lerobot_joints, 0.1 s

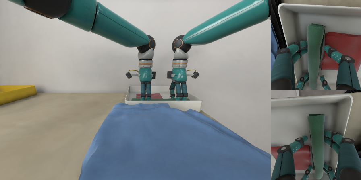R joints 116 54 -99 76 105 -71 -136, 604 -183 29, 0 0 -100, -100 0 0, 45, tips 0 -31 146, 12 30 147, -12 31 147. L joints 120 19 -96 49 107 -77 -128, 603 -41 29, 0 0 -100, 100 -1 0, 44, tips 0 31 145, 12 -30 147, -12 -30 147. Torso joints 390. Base. Head 0 14. Camera 190 0 185, 97 0 -25, 0 -100 0
{"right_j1.pos": 116.4, "right_j2.pos": 53.8, "right_j3.pos": -99.3, "right_j4.pos": 76.4, "right_j5.pos": 104.5, "right_j6.pos": -71.2, "right_j7.pos": -135.8, "right_grip.pos": 35, "right_thumb_x.pos": 0.0, "right_thumb_y.pos": -31.4, "right_thumb_z.pos": 145.6, "right_index_x.pos": 11.5, "right_index_y.pos": 29.9, "right_index_z.pos": 147.0, "right_middle_x.pos": -11.5, "right_middle_y.pos": 30.6, "right_middle_z.pos": 146.6, "left_j1.pos": 119.7, "left_j2.pos": 19.5, "left_j3.pos": -95.9, "left_j4.pos": 48.7, "left_j5.pos": 106.9, "left_j6.pos": -76.6, "left_j7.pos": -128.0, "left_grip.pos": 35, "left_thumb_x.pos": 0.0, "left_thumb_y.pos": 31.1, "left_thumb_z.pos": 145.4, "left_index_x.pos": 11.5, "left_index_y.pos": -30.3, "left_index_z.pos": 146.5, "left_middle_x.pos": -11.5, "left_middle_y.pos": -30.4, "left_middle_z.pos": 146.7, "t1.pos": 390.1, "forward.pos": 0.0, "left.pos": 0.0, "turn_left.pos": 0.0, "pan.pos": 0.1, "tilt.pos": 14.3}

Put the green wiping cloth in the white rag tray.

{"right_j1.pos": 118.1, "right_j2.pos": 53.6, "right_j3.pos": -101.2, "right_j4.pos": 76.3, "right_j5.pos": 106.0, "right_j6.pos": -70.5, "right_j7.pos": -136.1, "right_grip.pos": 36, "right_thumb_x.pos": 0.0, "right_thumb_y.pos": -30.9, "right_thumb_z.pos": 145.1, "right_index_x.pos": 11.5, "right_index_y.pos": 29.8, "right_index_z.pos": 146.9, "right_middle_x.pos": -11.5, "right_middle_y.pos": 30.9, "right_middle_z.pos": 146.6, "left_j1.pos": 120.2, "left_j2.pos": 19.7, "left_j3.pos": -95.7, "left_j4.pos": 48.8, "left_j5.pos": 107.0, "left_j6.pos": -77.0, "left_j7.pos": -128.0, "left_grip.pos": 36, "left_thumb_x.pos": 0.0, "left_thumb_y.pos": 31.6, "left_thumb_z.pos": 144.9, "left_index_x.pos": 11.5, "left_index_y.pos": -30.2, "left_index_z.pos": 146.4, "left_middle_x.pos": -11.5, "left_middle_y.pos": -31.1, "left_middle_z.pos": 146.7, "t1.pos": 388.4, "forward.pos": 0.0, "left.pos": 0.2, "turn_left.pos": 0.0, "pan.pos": 0.1, "tilt.pos": 14.3}
